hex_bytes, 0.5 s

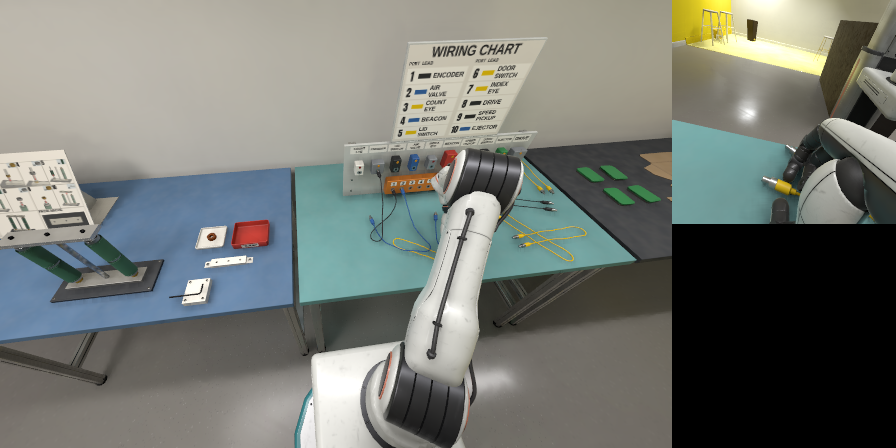R 474 746 497, 37 93 -1, -5 1 -100, 12, tips 24 43 155, 25 91 156, 9 61 105, -14 57 94, -30 56 84. Base. Head -8 49. Camera 1594, 0 75 66, 100 0 0

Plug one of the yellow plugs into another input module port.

7F47FF807800800800FB780283E7FD80F79B802800800800800800800800800800800800800800800
